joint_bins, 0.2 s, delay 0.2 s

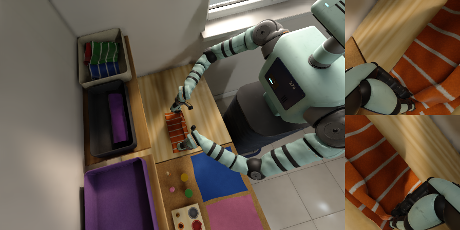R joints 39 35 -46 88 59 -87 72, 495 -169 20, -26 0 -97, 96 3 -26, 0, tips 11 29 105, 18 40 105, 4 40 106. L joints 45 17 -44 75 51 -91 73, 517 68 20, -26 1 -97, -96 4 26, 0, tips 12 -31 105, 17 -43 106, 3 -42 106. Torso joints 299. Base. Camera 575 251 955, -4 -40 -92, -97 24 -7

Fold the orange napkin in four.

129 126 127 129 128 125 131 1 128 128 128 128 128 128 128 128 128 125 131 129 134 129 125 129 0 128 128 128 128 128 128 128 128 128 128 128 128 128
